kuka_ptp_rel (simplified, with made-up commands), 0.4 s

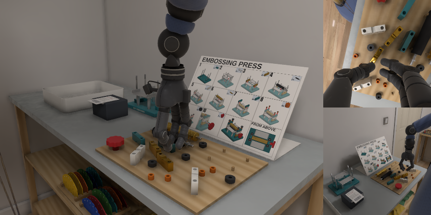R joints 82 68 -118 115 -59 -17 114, 537 -459 82, -1 0 -100, 94 33 -1, 11, tips 0 -16 175, 15 18 177, -15 17 177. Torso joints 909. Base. Camera 107 -975 389, 58 76 -29, 79 -61 0

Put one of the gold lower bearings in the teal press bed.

PTP_REL {A1 -1.66, A2 0.50, A3 1.87, A4 0.62, A5 -0.54, A6 -0.63, A7 16.21}
GRIP(21.1)
SET_thumb({thumb_x 0.0, thumb_y -11.1, thumb_z 3.8})
SET_index({index_x 0.0, index_y 6.8, index_z 3.2})
SET_middle({middle_x 0.0, middle_y 7.8, middle_z 3.2})
